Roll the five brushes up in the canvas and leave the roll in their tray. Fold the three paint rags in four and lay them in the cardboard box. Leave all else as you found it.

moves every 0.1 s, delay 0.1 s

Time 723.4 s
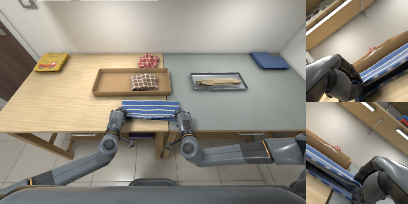C554 R533653335496579562503438579000t516542621i525560625m506557624r486543556e609584272 L460651335506579562503562421000t516456621i525442624m506446623r486457556e392600237 E500554

R501496501t501499500i500498499m500501499r500497506 L500496500t502502500i500501499m500496500r500502507
R501495500t501487502i501505500m500508500r500499506 L499495499t501515502i501493500m500488502r500501507
R503496496t501484502i501507500m500509500r500499506 L496496496t500518502i501492500m500487502r500501506
R506497491t500486502r500500505 L494498491t500516502i501492501r500500505
R507498488t500494501i500503500m500502500 L494498489t500506500i500497500m500497500
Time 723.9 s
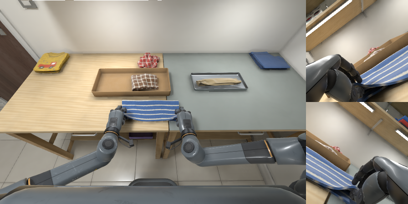C554 R534651334496579562503438579015t517532623i525564624m506564624r487541563e610583272 L460649335506579562503562421015t517467623i525436624m506436624r487459564e391599236 E500554

R506497487t500499500 L494498489t500501500
R508497488499500500500t500501500i500499500 L492497489t500499500i500501500m500501500
R508496489498500500500 L492496489499500500500
R508496489498500500500e507490496 L491496489497500500500
R507495489497500500500t500498500i500503500m500503500 L492495489497500500500t500502500i500497500m500497500
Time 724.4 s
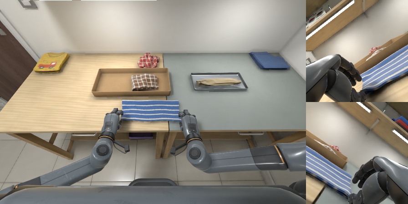C554 R538649328496579561503439580023t517527623i525566624m506566624r487540566e614580268 L456648329506579561503561421023t517473623i525433625m506434625r487459567e387595232 E500554

R506490494494500500500 L494489494494500500500m500497500
R505483499491499500500t500497500i500503500 L496483499491500500500t500503500e489484504
R504479502490499500500t500496500i500504500m500504500 L497480501490501500500t500504500i500497500m500496500
R503480502489499500500t500497500i500503500m500503500 L496480501489501500500t500503500m500498500
R503480502489499500500t500495500i500505500m500505500 L496479501489500500500t500505500i500495500m500495500
